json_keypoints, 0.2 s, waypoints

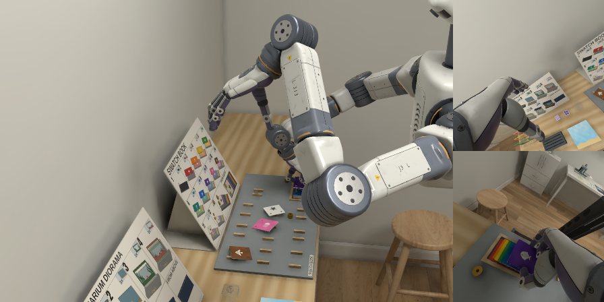R 422 -428 52, 10 -20 -97, -99 1 -10, 34, tips 15 14 111, 15 79 112, 6 45 62, -10 43 56, -22 42 51. L 519 248 548, 0 0 -100, -100 0 0, 96, tips 15 12 123, 21 -106 124, 4 -106 125, -13 -107 122, -28 -104 102. Base. Camera 329 1364 1015, 18 -89 -42, -98 -19 -2
{"right": {"points": [410.2, -403.4, 169.0, 448.5, -427.9, 54.8, 395.2, -427.6, 49.4], "thumb": [15.3, 13.8, 111.1], "index": [15.3, 79.3, 111.8], "middle": [6.3, 45.4, 62.4], "ring": [-10.4, 43.1, 55.7], "little": [-22.3, 42.2, 50.6]}, "left": {"points": [518.8, 247.5, 668.4, 460.9, 247.5, 548.4, 576.9, 247.6, 548.5], "thumb": [15.0, 12.0, 123.1], "index": [21.1, -105.6, 124.2], "middle": [4.0, -106.2, 125.3], "ring": [-12.6, -106.9, 121.5], "little": [-28.2, -104.4, 102.2]}, "base": [0.0, 0.0, 0.000]}

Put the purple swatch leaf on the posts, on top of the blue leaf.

{"right": {"points": [409.6, -402.3, 165.5, 440.2, -426.9, 50.6, 402.6, -426.7, 46.7], "thumb": [15.6, 20.7, 110.1], "index": [16.7, 73.4, 111.0], "middle": [6.3, 45.4, 62.8], "ring": [-10.7, 42.6, 56.4], "little": [-21.5, 42.2, 51.4]}, "left": {"points": [518.6, 247.5, 668.5, 460.7, 247.4, 548.4, 576.7, 247.5, 548.5]}, "base": [-0.1, -0.8, 0.000]}
